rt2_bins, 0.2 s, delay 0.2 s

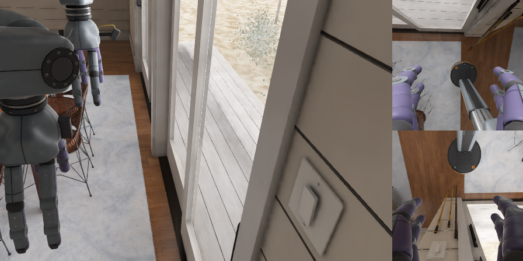R 425 -138 1419, -1 1 -100, -1 100 1, 151, tips 22 -87 176, 22 87 176, -22 87 176, -22 -87 176. L 485 259 1435, 5 -10 -99, -3 -99 10, 151, tips 22 88 176, 22 -88 176, -22 -88 176, -22 88 176. Camera 550 -587 1831, 23 81 -53, 97 -23 8

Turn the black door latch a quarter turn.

0 128 128 128 128 128 128 0 128 128 128 128 128 128 128 128 128 128 128 128 144 134 125 110 112 126 0 128 128 128 128 128 128 128 128 128 128 128 128
